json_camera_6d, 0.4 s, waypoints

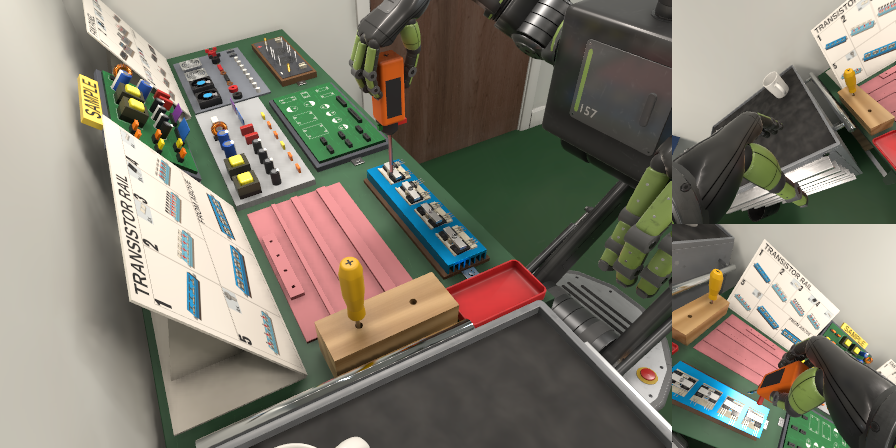R 84 -216 767, 10 74 67, -91 34 -24, 36, tips 14 21 124, 21 71 125, 5 72 126, -13 71 122, -27 67 109. L 273 7 407, 10 73 68, 87 -40 30, 96, tips 15 12 123, 21 -106 124, 4 -106 125, -13 -107 122, -28 -104 102. Base. Camera 1431, -10 -73 -68
{"right": {"position": [0.084, -0.216, 0.767], "rotation": [0.400, 0.587, -0.704, -0.911, 0.336, -0.237], "gripper": 0.036, "thumb": [0.014, 0.021, 0.124], "index": [0.021, 0.071, 0.125], "middle": [0.005, 0.072, 0.126], "ring": [-0.013, 0.071, 0.122], "little": [-0.027, 0.067, 0.109]}, "left": {"position": [0.273, 0.007, 0.407], "rotation": [-0.488, -0.558, 0.671, 0.867, -0.398, 0.300], "gripper": 0.096, "thumb": [0.015, 0.012, 0.123], "index": [0.021, -0.106, 0.124], "middle": [0.004, -0.106, 0.125], "ring": [-0.013, -0.107, 0.122], "little": [-0.028, -0.104, 0.102]}, "base": [0.000, 0.000, 0.000]}

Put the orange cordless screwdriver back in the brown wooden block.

{"right": {"position": [0.088, -0.236, 0.806], "rotation": [0.116, 0.666, -0.737, -0.988, 0.153, -0.018], "gripper": 0.021, "thumb": [0.015, 0.062, 0.108], "index": [0.020, 0.048, 0.118], "middle": [0.005, 0.058, 0.121], "ring": [-0.013, 0.065, 0.120], "little": [-0.027, 0.067, 0.109]}, "left": {"position": [0.273, 0.007, 0.407], "rotation": [-0.489, -0.557, 0.672, 0.867, -0.398, 0.301], "gripper": 0.096, "thumb": [0.015, 0.012, 0.123], "index": [0.021, -0.106, 0.124], "middle": [0.004, -0.106, 0.125], "ring": [-0.013, -0.107, 0.122], "little": [-0.028, -0.104, 0.102]}, "base": [0.000, 0.001, -0.001]}
